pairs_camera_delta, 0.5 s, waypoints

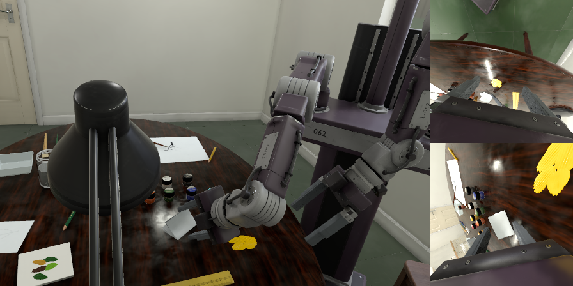R -62 192 749, -56 32 77, 37 92 -11, 60. L 211 184 726, -69 66 29, 4 44 -90, 110. Camera 543, 9 -90 -43

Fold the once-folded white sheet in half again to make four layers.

R: position x=+6 y=-10 z=-9 rotation rx=-20.5 ry=+12.7 rz=+9.9 grip=-28 | L: position x=+0 y=-1 z=+1
